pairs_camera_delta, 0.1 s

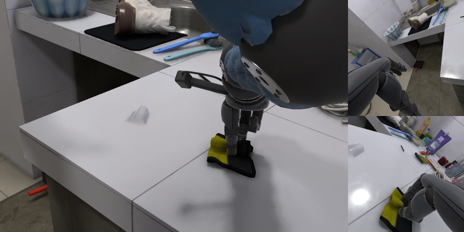R 107 47 726, -4 87 48, 31 -45 84, 8, tips 16 28 124, 24 52 125, 6 53 124, -13 40 61. L -389 -114 640, -3 87 48, 7 48 -87, 96, tips 17 13 122, 29 -106 123, 6 -107 125, -18 -107 121. Camera 409, 4 -88 -48

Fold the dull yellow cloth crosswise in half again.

R: position x=+0 y=+0 z=+0 rotation rx=-0.2 ry=+0.0 rz=+0.1 grip=-8 thumb thumb_x=+2 thumb_y=+15 thumb_z=-4 index index_x=-1 index_y=-9 index_z=-3 middle middle_x=+0 middle_y=-3 middle_z=-1 ring ring_x=+0 ring_y=+0 ring_z=-2 | L: position x=+0 y=+0 z=+0 rotation rx=-0.1 ry=+0.0 rz=+0.1
